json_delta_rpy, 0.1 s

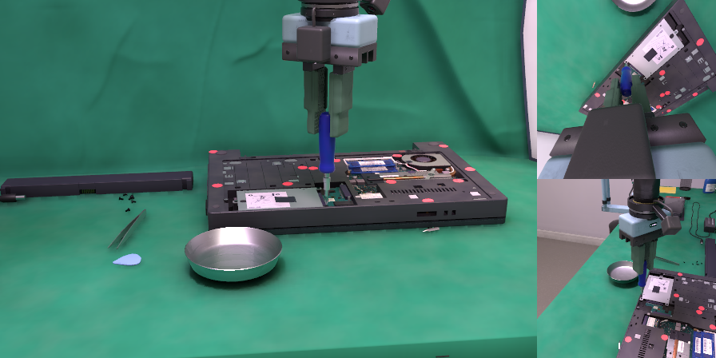R 474 113 137, 0 0 -100, -79 61 0, 19. Camera 350 -612 337, 7 94 -34, 100 -8 -2

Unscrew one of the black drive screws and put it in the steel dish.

{"arm": {"position": {"x": 0.1, "y": 0.3, "z": -1.3}, "rotation": {"roll": 0.0, "pitch": 0.0, "yaw": -0.1}, "grip": 0.10}}
